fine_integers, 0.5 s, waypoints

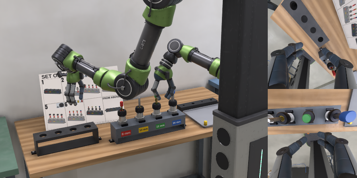R 428 -13 1026, 1 0 -100, -10 -100 0, 27, tips 0 -22 145, 12 21 146, -12 21 146. L 561 367 1057, 0 0 -100, 59 -80 1, 51, tips 0 35 146, 12 -33 146, -12 -33 147. Base. Camera -957 954 1690, 81 -47 -35, -51 -86 -3
42833,-1308,102605,-31352,1566,-104,2680,0,-2242,14522,1152,2150,14632,-1151,2146,14641,56091,36743,105709,29787,9792,41,5100,0,3473,14566,1151,-3326,14644,-1152,-3347,14652,0,0,0

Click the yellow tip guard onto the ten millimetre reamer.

39139,-21364,94207,-31317,-2910,40,2651,0,-2218,14515,1152,2134,14616,-1151,2192,14640,56079,36722,105723,29798,9796,46,5172,0,3466,14571,1151,-3351,14644,-1152,-3404,14654,-10,-9,-1
